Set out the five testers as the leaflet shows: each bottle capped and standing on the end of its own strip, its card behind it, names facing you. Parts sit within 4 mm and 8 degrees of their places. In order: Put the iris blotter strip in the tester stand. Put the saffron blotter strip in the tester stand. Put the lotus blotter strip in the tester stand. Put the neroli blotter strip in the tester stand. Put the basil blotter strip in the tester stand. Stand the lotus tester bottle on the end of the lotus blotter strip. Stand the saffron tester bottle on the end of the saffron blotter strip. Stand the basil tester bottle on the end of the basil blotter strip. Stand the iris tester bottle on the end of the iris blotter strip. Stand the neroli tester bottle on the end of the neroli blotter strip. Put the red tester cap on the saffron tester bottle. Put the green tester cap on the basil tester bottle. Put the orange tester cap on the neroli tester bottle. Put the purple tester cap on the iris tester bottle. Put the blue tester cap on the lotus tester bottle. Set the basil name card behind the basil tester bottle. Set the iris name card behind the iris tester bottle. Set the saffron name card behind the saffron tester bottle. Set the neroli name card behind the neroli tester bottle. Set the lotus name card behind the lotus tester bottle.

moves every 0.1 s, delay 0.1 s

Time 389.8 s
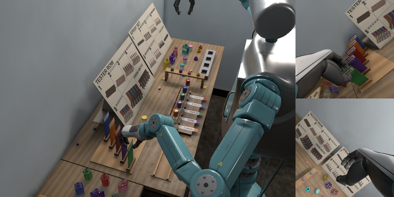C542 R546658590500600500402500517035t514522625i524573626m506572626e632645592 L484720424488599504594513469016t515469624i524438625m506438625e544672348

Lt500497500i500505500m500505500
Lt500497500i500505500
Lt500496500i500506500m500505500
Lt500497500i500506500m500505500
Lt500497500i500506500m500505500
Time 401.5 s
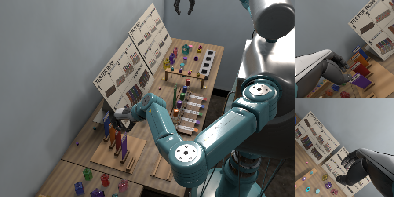C542 R546658590499600500402499517035t514522625i524573626m506572626e632645592 L477709434488599504594513469017t515469624i524437626m506437625e529653355

hold
hold
hold
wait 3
L501509500
L501518501
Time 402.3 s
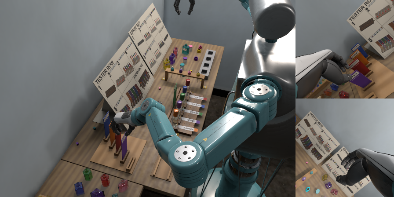C542 R546658590500600500402500517035t514522625i524573626m506572626e632645592 L476712433488599504594513469017t515469624i524437626m506437625e529653355

L500519501
L499514501
L499507500
hold
L500500500
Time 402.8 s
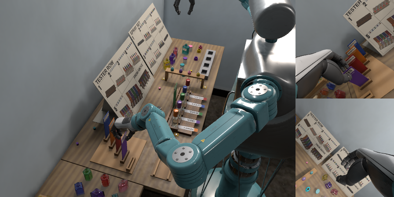C542 R546658590500600500402500517035t514522625i524573626m506572626e632645592 L476720434488599504594513469017t515469624i524437626m506437625e528657357

hold
Lt500497500i500504500m500502500
Lt500495500i500506500m500504500
Li500506500m500504500
Lt500496500i500506499m500504500
Lt500496500i500506500m501504500
Lt500496500i500506500m501504500
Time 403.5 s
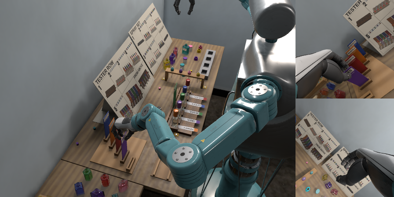C542 R546658590500600500402500517035t514522625i524573626m506572626e632645592 L476720434488599504594513469007t516464624i524444626m506441625e528657357

Lt500496500i500504500m500505500
Lt499500500i500502499m500505500
Lt500499499i499503499m499500500
Lt500494498i499505498m500500499
Lt501490497i499506498m500501498
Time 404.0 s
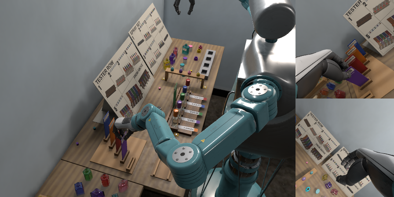C542 R546658590500600500402500517035t514522625i524573626m506572626e632645593 L476720434488599504594513469000t515463624i524448626m506447625e528657357

hold
hold
Lt501493498i498504499
hold
Lt500493498
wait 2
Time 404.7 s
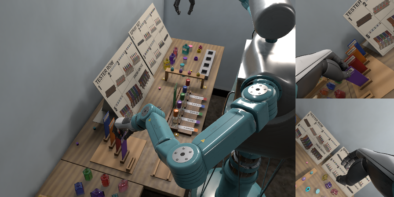C542 R546658590500600500402500517035t514522625i524573626m506572626e632645592 L476720434488599504594513469000t515461624i524448626m507447624e528657357

Li499504499
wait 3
L500487500
L501473501
L506465508
L514466517500500499500
L523475528e486493518
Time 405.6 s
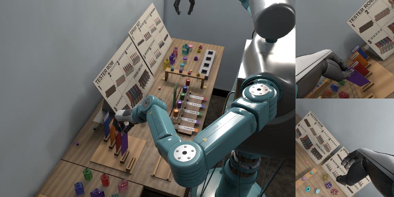C542 R546658590500600500402499517035t514522625i524573626m506572626e632645592 L478709436488599504594513469000t515461624i524449626m507446624e528654356

L529486535e482498525
L533493539e480504533
L535495540499500499500e479505538
L534496540e480506543
L533496540e482505546
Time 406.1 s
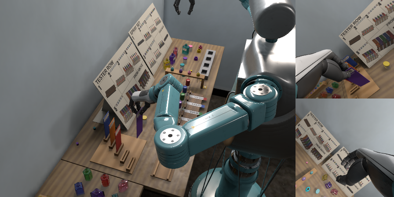C542 R546658590500600500402500517035t514522625i524573626m506572626e632645592 L494702455489599504594512469000t515461624i524449626m507446624e519653370

L534497540e484504549
L534497540
L534496540500500499500
L534495540
L534496540e501503556
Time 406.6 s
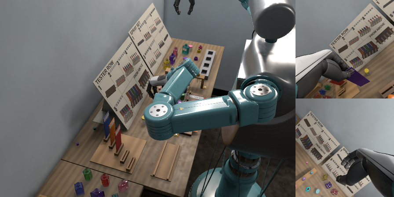C542 R546658590500600500402500517035t514522625i524573626m506572626e632645593 L514700479490599504594511469000t515461624i524449626m507446624e511657403

L534499540e504494556
L531505537e507492552
L527512533e510500544
L517520522500501499500e509509527
L508523510
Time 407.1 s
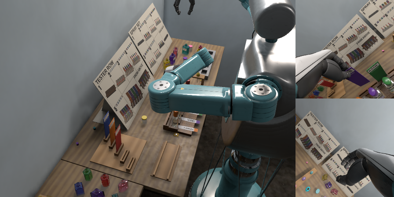C542 R546658590500600500402500518035t514522625i524573626m506572626e632645592 L528704497490599503594510469000t515461624i524449626m507446624e515657427

L502516502
L500506500
L500501500
hold
L501500500
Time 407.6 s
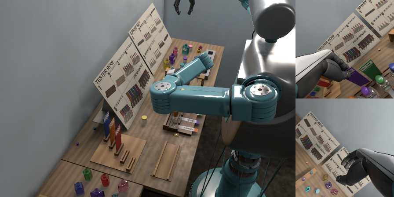C542 R546658590500600500402499517035t514522625i524573626m506572626e632645593 L529708497491599504594510468000t515461624i524449626m507446624e515659427

hold
hold
hold
L499504499500492499500
L499508499501486499500
L499509499501489500500
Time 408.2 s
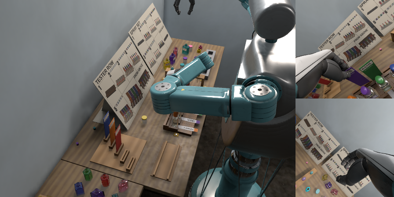C542 R546658590500600500402500517035t514522625i524573626m506572626e632645593 L529710497491600503597509478000t515461624i524449626m507446624e517662429

L500508500500495500500
L500505500500498500500
hold
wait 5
L501500500
hold
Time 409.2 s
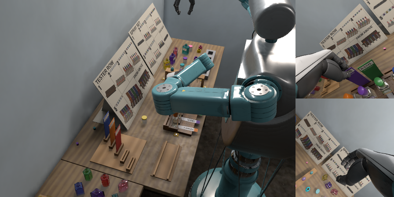C542 R546658590500600500402500517035t514522625i524573626m506572626e632645593 L529712497491600503598509483000t515461624i524449626m507446624e517664430

L501501500
L500502501
L500502501
L500502500
L500504500
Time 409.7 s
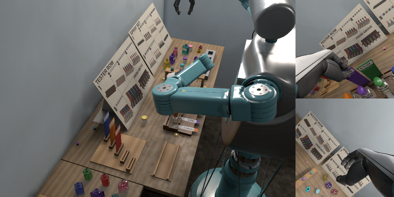C542 R546658590500600500402500517035t514522625i524573626m506572626e632645593 L529713497491600503598509483000t515461624i524449626m507446624e518664431

L500505500
L500507500
L500508500
L500507500
L500505500
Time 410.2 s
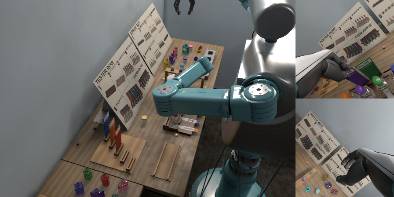C542 R546658590500600500402500517035t514522625i524573626m506572626e632645593 L529716497491600503598509483000t515461624i524449626m507446624e518666430

hold
hold
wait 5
Lt501496499i500501500m500501500
Lt500501500i500499500m500501500
Lm500499500
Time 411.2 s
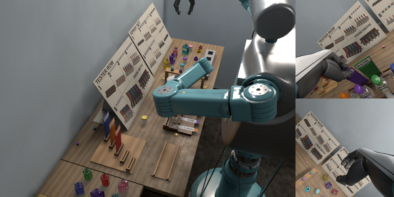C542 R546658590500600500402500517035t514522625i524573626m506572626e632645593 L529717497491600503598509483000t515461624i524448626m507446625e518666430

Lt500502500i500499500m500498500
Lt500502500i500498500m500497500
Lt500503500i500497500m500497500
Lt500507500i500486501m500492500
Lt500505500i500488501m500494501
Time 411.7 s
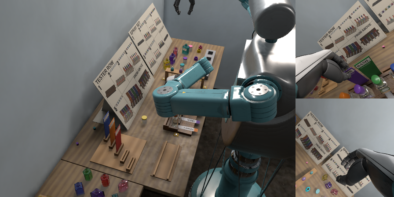C542 R546658590500600500402500517035t514522625i524573626m506572626e632645593 L529717497491600503598509483008t515466625i524443626m507441625e518666430

Li500493500
Li500500499
hold
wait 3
L500492500e498493500
L500478499e496483501
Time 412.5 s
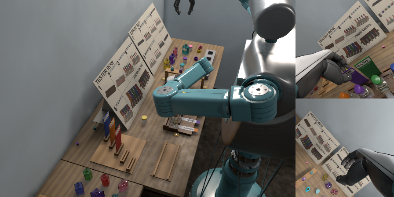C542 R546658590500600500402500517035t514522625i524573626m506572626e632645593 L529717497491600503598509483017t515469624i524437626m507437626e518666430

L495466494502501500500e489470492
L484463485505502499500e484469474
L472471475507503498500e482478452
L463486466507503498500e486489437
L458497462507502499500e492495429
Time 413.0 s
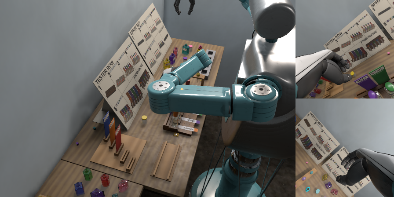C542 R546658590499600500402499517035t514522625i524573626m506572626e632645593 L523702492492599510598509481017t515469624i524437626m507437626e512654420

L457501462507502499500e500502428
L457502462507502499500
L457502461507502499500
L457501460507503499500
L457501460506503499500
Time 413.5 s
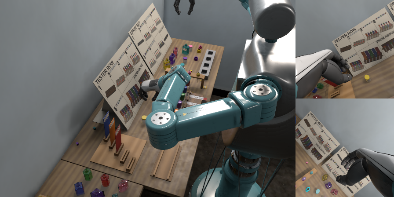C542 R546658590499600500402499517035t514522625i524573626m506572626e632645592 L499702470495597524597510478017t515469624i524437626m507437626e516654376

L457500461506502499500
L458501462507502499500e522492461
L458505462508502499500
L459509462508503498500
L468517469507503498500
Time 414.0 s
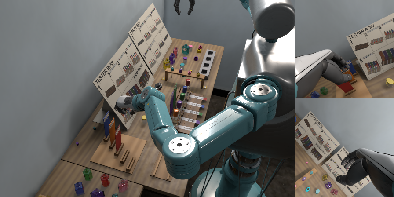C542 R546658590499600500402499517035t514522625i524573626m506572626e632645592 L478703451498594535596511475017t515469624i524437626m507437626e525651359

L481525482506502500500
L493524493
L498513499501500500500
hold
hold
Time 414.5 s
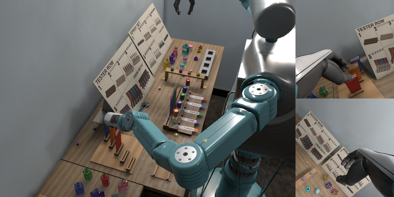C542 R546658590500600500402500517035t514522625i524573626m506572626e632645592 L469712442501591542595512472017t515469624i524437626m507437626e529654355

hold
hold
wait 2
L500509501
L499518501501500500500
L499519500
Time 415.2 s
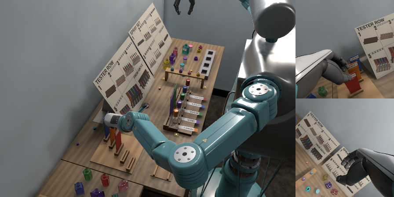C542 R546658590500600500402500517035t514522625i524573626m506572626e632645592 L469716443501590543595512473017t515469624i524437626m507437626e529656356

L500514500
L500508500
hold
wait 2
Lt500494500i500506500m500506500
hold
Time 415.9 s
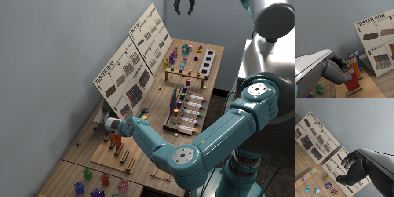C542 R546658590500600500402500517035t514522625i524573626m506572626e632645592 L469720443501590543595512473017t515469624i524437626m507437626e529658357

Li500507500m500506500
Lt500495500i500507500m500506500
Lt500495500i500507500m500506500
Lt500495500m500505499
Lt500498499m499502499
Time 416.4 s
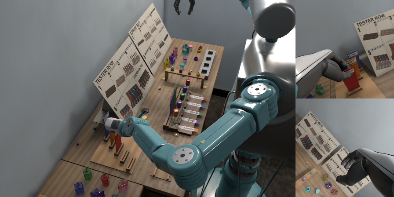C542 R546658590500600500402500517035t514522625i524573626m506572626e632645592 L469720443501590543595512473000t515462625i525446627m507446626e529658357

Lt501494497i498504498m499502498
Lt501490496i498504498m499503498
hold
Lt501491497i500502499
Lt502491497
Lt503491498i500501500
hold
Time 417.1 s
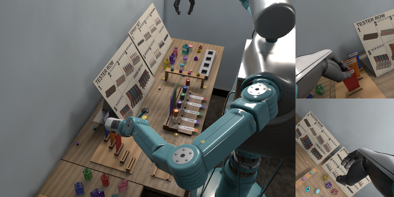C542 R546658590500600500402500517035t514522625i524573626m506572626e632645592 L469720443501590543595512473000t515462624i524450626m506449625e529658357

hold
Li499503499m500502499
Lt502493498i499504499
hold
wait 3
L500485500
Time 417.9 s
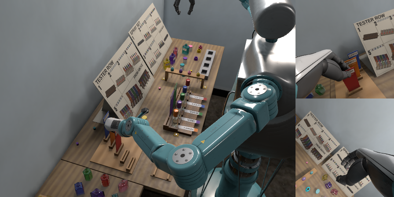C542 R546658590500600500402500517035t514522625i524573626m506572626e632645592 L469720443501590543595512473000t515461625i524448626m506447625e529658357

L501469501e500485496
L505458506e499482497
L512458515e498484499
L521468527
L528482538499500499500
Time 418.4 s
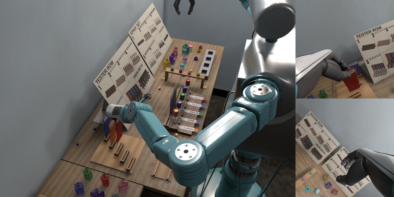C542 R546658590500600500402499517035t514522625i524573626m506572626e632645592 L472702447501590543595512473000t515461625i524449626m506447625e528652355

L533493543
L534497544
L533498544e482507531
L532499543e482506535
L532500543e483507540
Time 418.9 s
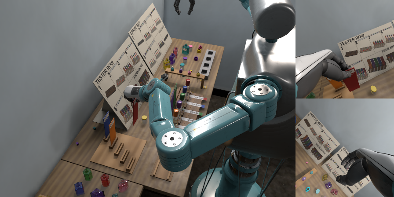C542 R546658590500600500402500517035t514522625i524573626m506572626e632645592 L491699472501591542596511473000t515461625i524449626m506447625e518655372

L533500543500500499500e485508543
L534499543e487508547
L535499543e490507550
L535500543e494507553
L536500543e498507554
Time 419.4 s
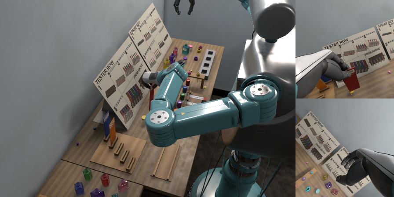C542 R546658590500600500402500517035t514522625i524573626m506572626e632645592 L509699495502591542596510473000t516461625i524449626m506447625e512659397

L536500544e502507556
L535500544e506505556
L533500544e510503555
L533499544500501499500e514502553
L533498544e518502551
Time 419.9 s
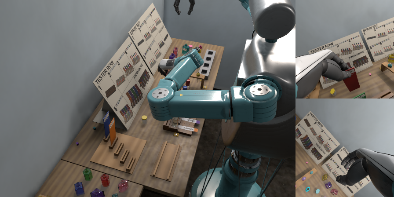C542 R546658590500600500402500517035t514522625i524573626m506572626e632645593 L527699519503591542596510472000t516461625i524449626m506447625e515661427

L533499543e522502549
L533505541e525503545
L530512536
L520521524
L510526512e516524509
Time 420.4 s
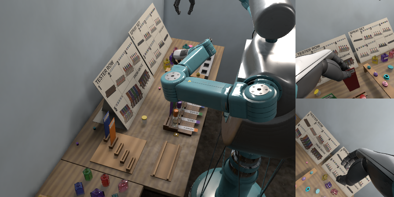C542 R546658590500600500402500518035t514522625i524573626m506572626e632645592 L542702538504591542596509472000t516461625i524449626m506447625e525662446

L503518504e509521501
hold
L500501500
hold
hold
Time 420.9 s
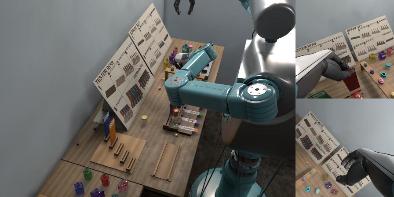C542 R546658590500600500402500517035t514522625i524573626m506572626e632645592 L543708540503591542596509472000t516461625i524449626m506447625e530669448

hold
hold
L500505499499497498500
L499510499498495496500
L500510499499496497500
L500507500
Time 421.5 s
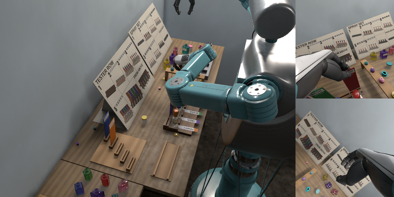C542 R546658590500600500402500517035t514522625i524573626m506572626e632645592 L543711539505591541597505476000t516461625i524449626m506447625e531671449

L500504500
hold
L500500499
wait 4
L500501500
hold
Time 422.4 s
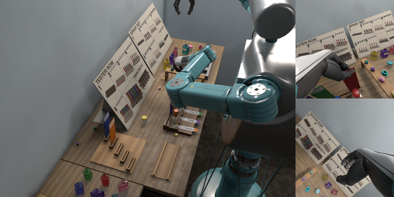C542 R546658590500600500402500517035t514522625i524573626m506572626e632645592 L543712539505591541597505477000t516461625i524449626m506447625e531672448

L500502500
L500502500
L500502499
L500503499
L500504500
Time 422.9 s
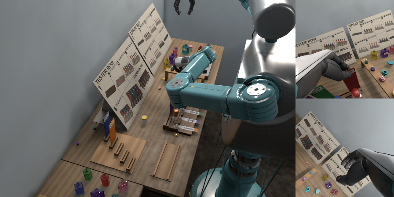C542 R546658590500600500402500517035t514522625i524573626m506572626e632645592 L543713539505591541597505477000t516461625i524449626m506447625e531672448

L500506501e504507499
L501507501e505511499
L501507500e505511498
L500506500
L499505500
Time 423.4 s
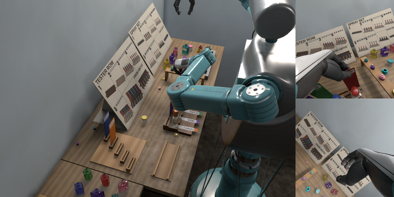C542 R546658590500600500402500517035t514522625i524573626m506572626e632645593 L543716539505591541597505477000t516461625i524449626m506447625e533676448

hold
L500501499
hold
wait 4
Lt500496499i500502499m500501499
Lt499500500i500499500m500501500
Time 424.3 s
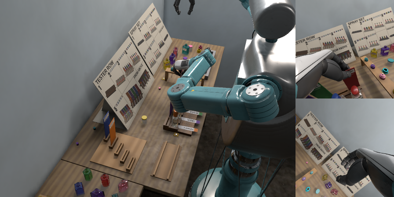C542 R546658590500600500402500517035t514522625i524573626m506572626e632645592 L543717539505591541597505477000t516461625i524449626m506447625e533677447

Lt500501500m500499500
Lt500501500i500496501m500498500
Lt501501500m500497500
Lt501502500i501492502m500496500
Lt500508499i501486499m500492500
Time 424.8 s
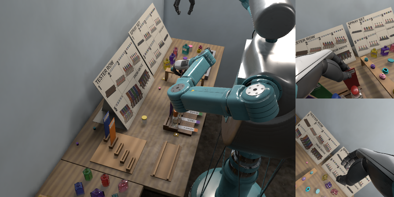C542 R546658590500600500402500517035t514522625i524573626m506572626e632645592 L543717539505591541597505477002t516464625i524449626m506445625e533677447

Li500487499
Lt499504499i500491499
Li500497500
Lt500499500i500501500
hold
L500492500
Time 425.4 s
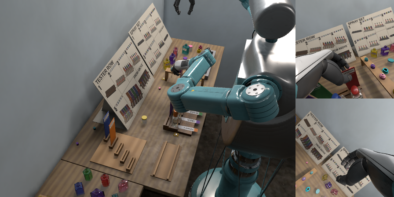C542 R546658590500600500402500517035t514522625i524573626m506572626e632645592 L543718539505591541597505477018t515470624i524436626m506438625e533677447

L500478499
L497467496498500501500
L489463491496500502500e487478499
L479471481495501502500e477470489
L469485470495501502500e472476475
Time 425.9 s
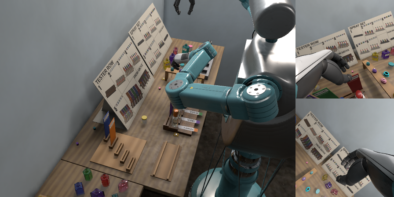C542 R546658590500600500402499517035t514522625i524573626m506572626e632645592 L540704536503592538597506476017t515470624i524437626m506438625e527668446

L464495463496500502500e474488465
L464499461496500502500e477494460
L464500461495501502500e480494459
L463500461495501502500e483494458
L463500462495500502500e486498457
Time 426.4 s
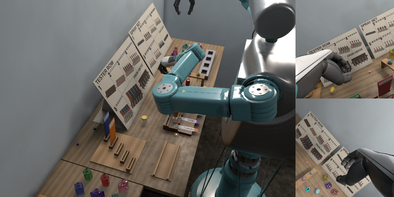C542 R546658590499600500402499517035t514522625i524573626m506572626e632645592 L522702516500595530596508474017t515470624i524437626m506438625e516663425

L462500463495500502500e490499460
L463501463495501502500e492497460
L464499463496501502500e494493460
L465500463496500502500e496492461
L464500463496500502500e499492463
